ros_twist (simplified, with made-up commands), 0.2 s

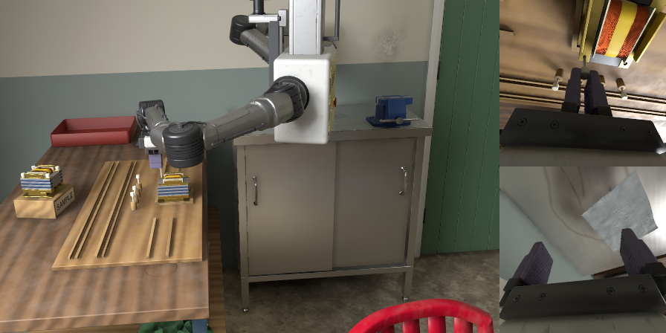R 48 -623 283, 0 0 -100, 0 100 0, 94. L 454 271 122, 1 -1 -100, -29 96 -1, 10. Base. Camera -195 1794 703, 20 -92 -35, -98 -21 -2

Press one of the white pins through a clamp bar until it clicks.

right_twist: {linear: {x: 0.000, y: 0.000, z: 0.000}, angular: {x: 0.00, y: 0.00, z: 0.00}}
right_gripper: {position: 0.094}
left_twist: {linear: {x: 0.000, y: 0.002, z: -0.024}, angular: {x: 0.00, y: 0.00, z: 0.00}}
left_gripper: {position: 0.000}
cmd_vel: {linear: {x: 0.000, y: 0.000}, angular: {z: 0.00}}
